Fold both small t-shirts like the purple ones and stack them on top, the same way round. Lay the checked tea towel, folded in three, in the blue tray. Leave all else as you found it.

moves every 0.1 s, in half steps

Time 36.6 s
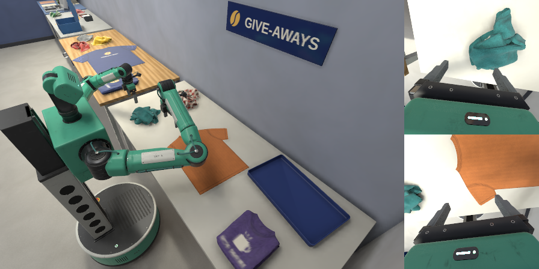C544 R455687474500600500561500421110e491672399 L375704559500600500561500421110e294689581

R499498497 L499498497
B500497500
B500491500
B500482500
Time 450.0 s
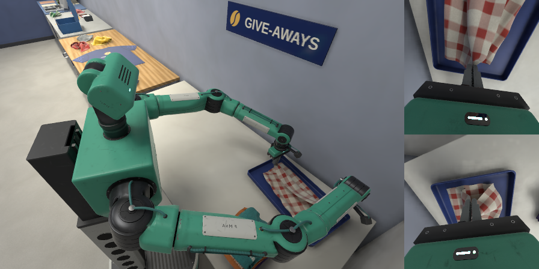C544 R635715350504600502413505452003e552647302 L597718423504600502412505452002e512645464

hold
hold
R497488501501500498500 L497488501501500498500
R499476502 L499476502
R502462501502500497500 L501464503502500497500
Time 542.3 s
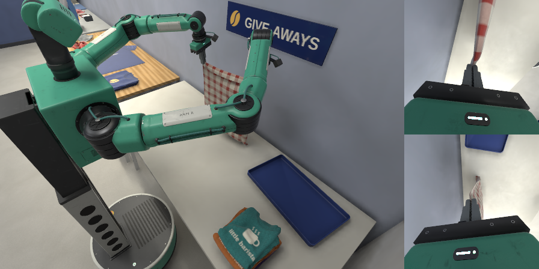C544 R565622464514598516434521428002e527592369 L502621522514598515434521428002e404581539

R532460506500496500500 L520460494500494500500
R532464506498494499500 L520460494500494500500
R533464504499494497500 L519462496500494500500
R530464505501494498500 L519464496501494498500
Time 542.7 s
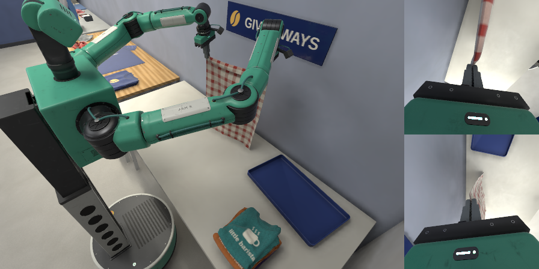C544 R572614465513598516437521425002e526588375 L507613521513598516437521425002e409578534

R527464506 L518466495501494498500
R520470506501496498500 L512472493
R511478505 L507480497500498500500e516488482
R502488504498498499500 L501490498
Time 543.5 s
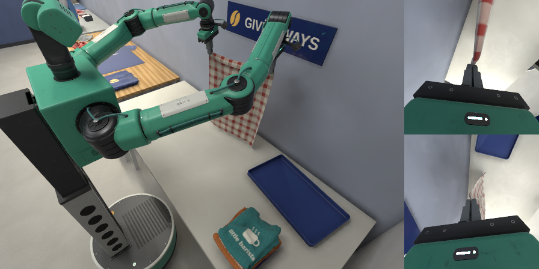C544 R577609467513598516439521423002e524584381 L510608520513598516439521424002e413574530

hold
hold
R494498501 L493498500
hold
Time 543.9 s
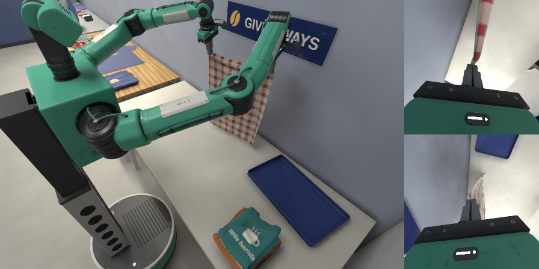C544 R577609467513598516439521423002e524584381 L510608520513598516439521424002e413574530

hold
hold
hold
hold
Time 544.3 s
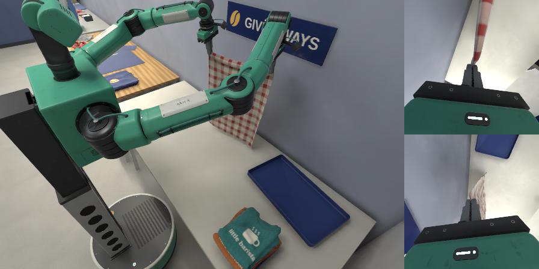C544 R577609467513598516439521423002e524584382 L510608520513598516439521424002e413574530

hold
hold
hold
B501497497
B505489487
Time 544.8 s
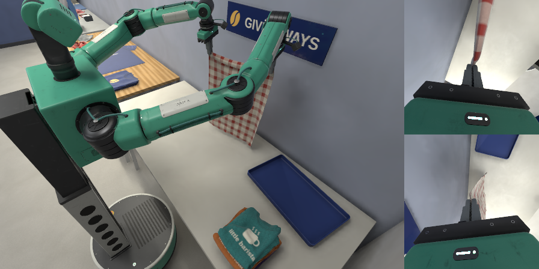C544 R577609466513598516439521423002e524584381 L510608520513598516439521424002e414574530

B510476474
B515464461
B518454451
B520447443
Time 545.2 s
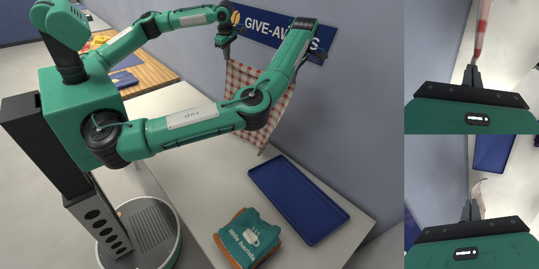C544 R597609436515598514431520430002e535584357 L536608497515598514431521431002e442574517

B521443439
B522443438
B521445440
R492494502 B518451447
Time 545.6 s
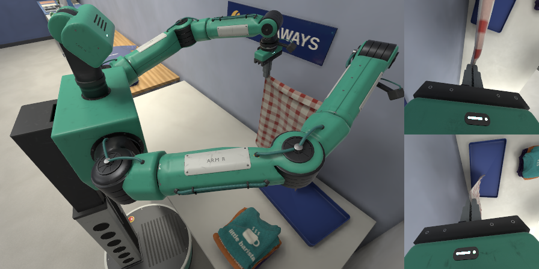C544 R622609381517598512420521444002e546584314 L573608451517598512419521445002e483574489

B515459456
B512470467
B507484481
hold
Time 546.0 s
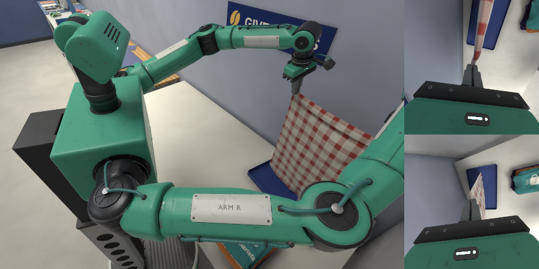C544 R632609347518598510414521453002e549584290 L590608422518598511414521453002e504574471

hold
hold
hold
hold
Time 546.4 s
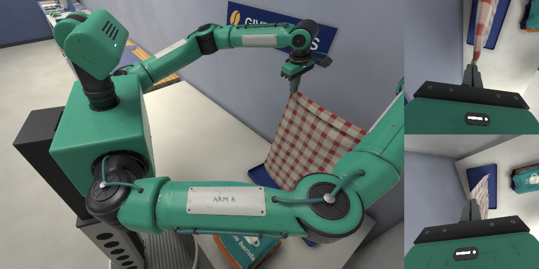C544 R630608350519598509415521452002e549584290 L589608425519598510414521453002e504574471

hold
hold
hold
hold
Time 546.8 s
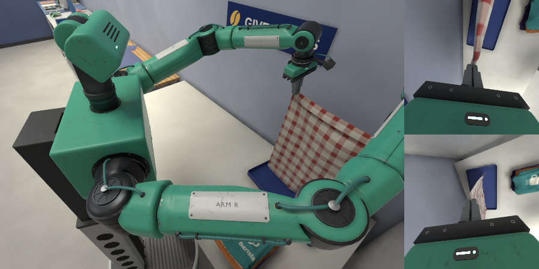C544 R631609348518598510414521453002e549584290 L590608423518598510414521453002e504574470

hold
hold
hold
hold
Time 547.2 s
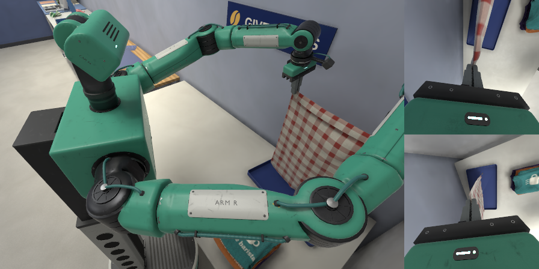C544 R631609348518598510414521453002e549584290 L590608423519598510414521453002e504574470

hold
hold
hold
hold
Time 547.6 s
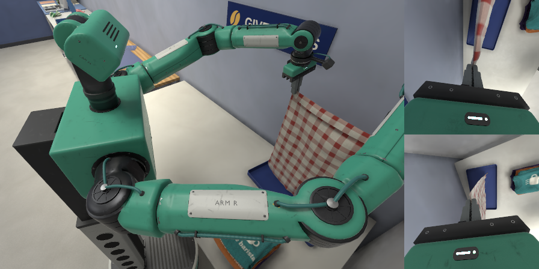C544 R631609348518598510414521453002e549584290 L590608424519598510414521453002e504574470

hold
hold
hold
hold
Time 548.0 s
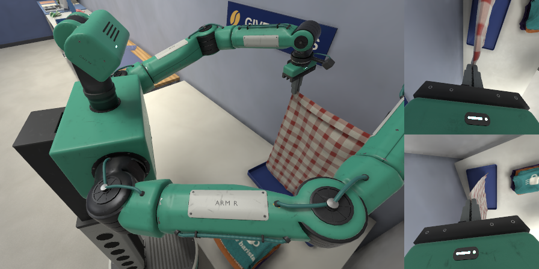C544 R631609348518598510414521453002e549584290 L590608423519598510414521453002e504574470

hold
hold
hold
hold
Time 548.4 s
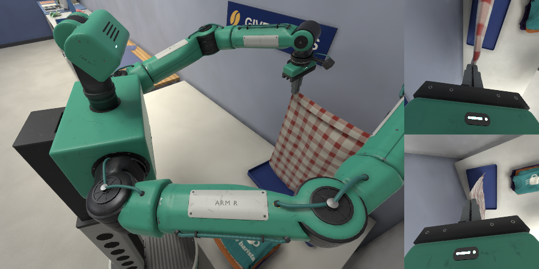C544 R631609348518598510414521453002e549584290 L590608424519598510414521453002e504574470

hold
hold
hold
hold
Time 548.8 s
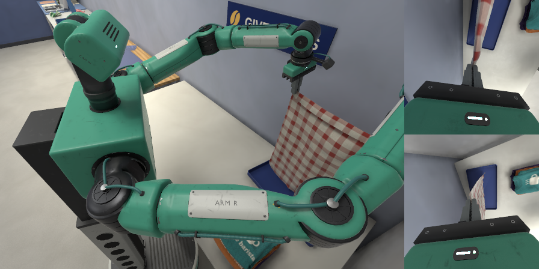C544 R631609348518598510414521453002e549584290 L590608424519598510414521453002e504574470

hold
hold
hold
hold
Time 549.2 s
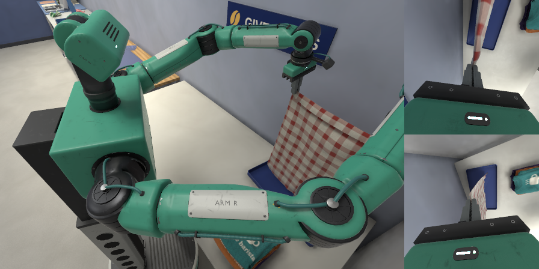C544 R631609348518598510414521453002e549584290 L590608424519598510414521453002e504574470

hold
hold
R502498504501500498500 L502498504501500498500
R512500508502500497500 L512498508502500497500
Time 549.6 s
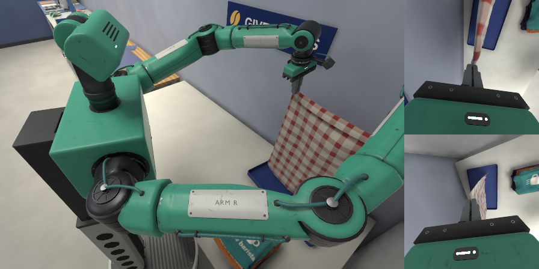C544 R632609349519598510415521453002e549584291 L590608424519598511414522453002e504574470

R519500512504500493500 L521500511504500493500
R524502515504502490500 L526502514505500492500
R528502516505502489500 L529504514504500490500
R528500516506500490500 L527504513504502490500
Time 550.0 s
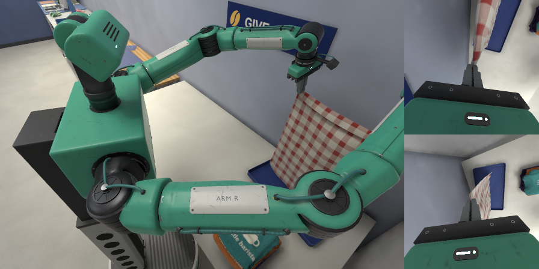C544 R638610352525596513416528454002e550585294 L597609426525596513416528454002e505575468

R525500516505500492500 L525502513506502490500
R525500516504500490500 L525500516506500490500
R527502517505500489500 L525502516504500490500
R528502516506500490500 L527506517504500490500
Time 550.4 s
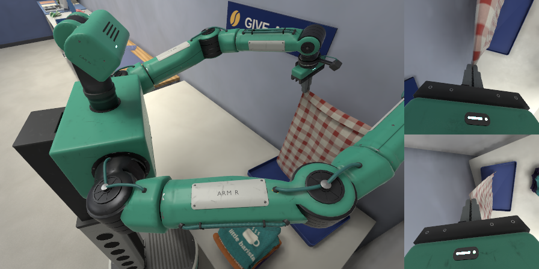C544 R645611355531594517418535455002e550585299 L603610430531594517418535455002e507576467

R526504514506500490500 L529508518506500490500
R524504515505500489500 L528508516506500490500e507504485
R524508515505500489500 L525506516505500489500
R523508517506500490500 L523506517505500489500
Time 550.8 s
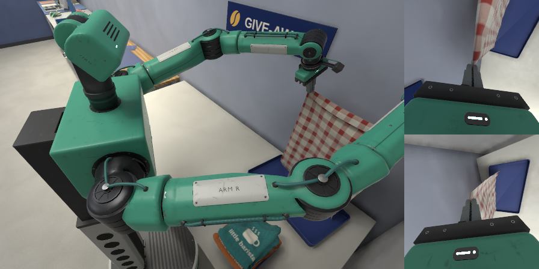C544 R651612358538590521421543456002e551587303 L610612433538590520421543457002e507577466

R523510517506502490500 L523510520506500490500
R521510516505502489500 L523514520506500490500
R516508512504500490500 L516512515504500490500
R511504509 L510508511
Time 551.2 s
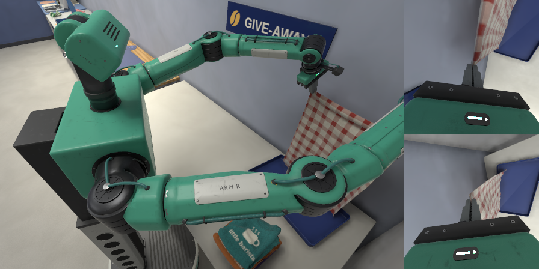C544 R657615361543587523424549458002e551589306 L615615437543587523424549458002e508579466

R501500506502500497500 L501500506502500497500
hold
L496496500
hold
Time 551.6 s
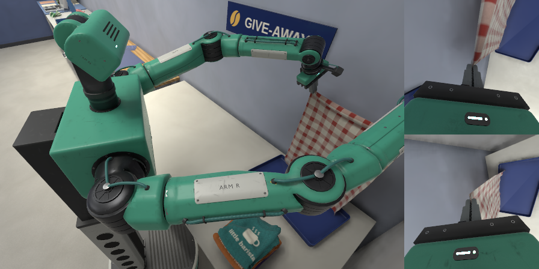C544 R657615362544587524424550459002e551589307 L615615437544586524424550459002e508579466

R496498500
hold
L498498499
hold
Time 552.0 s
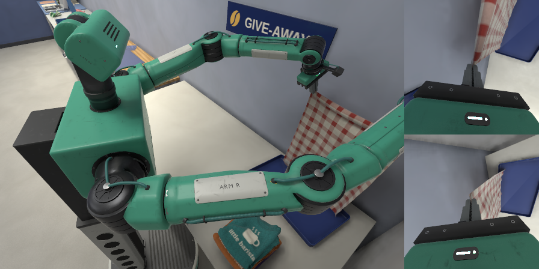C544 R657615362544587524424550458002e551589307 L616615437544587524424550459002e508579466

L497498498
hold
hold
hold
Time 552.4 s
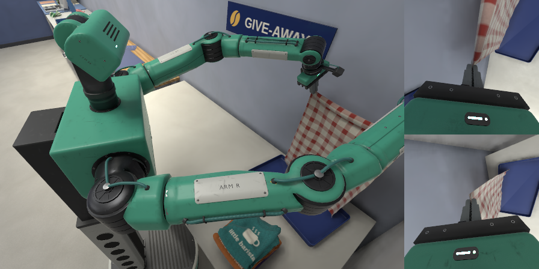C544 R657615362544587524424550459002e551589307 L616615437544587524424550459002e508579465

hold
hold
hold
hold
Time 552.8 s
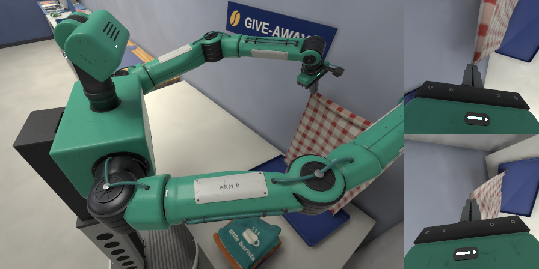C544 R657615362544587524424550458002e551589307 L616615437544587524424550459002e508579465

hold
R492506497500500500500 L493506496
R487514494499500502500 L488514492499500502500
R481524493498500503500 L482522491497500505500
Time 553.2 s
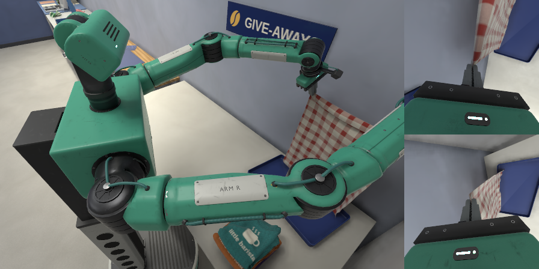C544 R656617361543587523424549458002e551590305 L615618436543587524424549458002e508580466

R476530489497500505500 L477528488497500505500
R473530487496500507500 L474530488496500507500
R470526488497500508500 L471526489496500507500
R468526487497500508500 L467524488496500507500
